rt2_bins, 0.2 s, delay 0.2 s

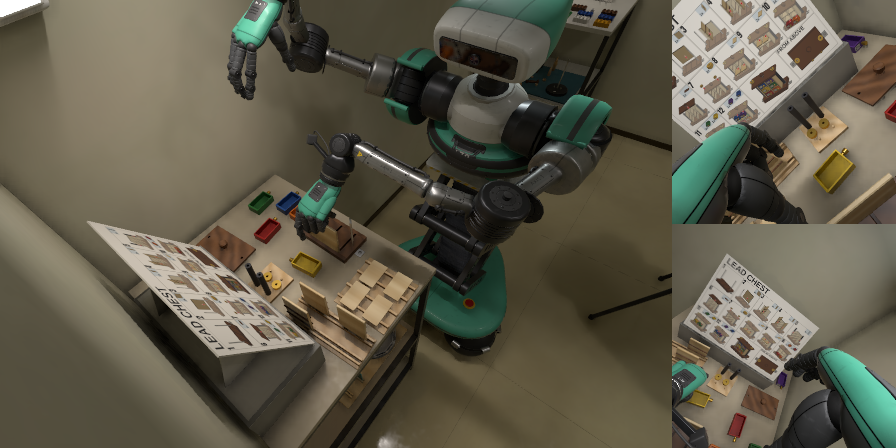R 472 -282 1299, 0 0 -100, 100 0 0, 96, tips 15 -12 123, 21 106 124, 4 106 125, -13 107 122, -28 104 102. L 521 -167 972, 0 1 -100, -99 10 0, 57, tips 15 5 124, 15 -91 125, 6 -43 75, -10 -40 66, -21 -39 60. Base. Camera 862 297 1672, -41 -48 -78, -67 74 -9

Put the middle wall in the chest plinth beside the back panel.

0 128 128 128 128 128 128 0 128 128 128 128 128 128 128 128 128 128 128 128 128 128 128 146 137 127 128 127 134 154 128 123 128 128 133 128 128 128 128 128 128 128 128 128 128 128 128 128
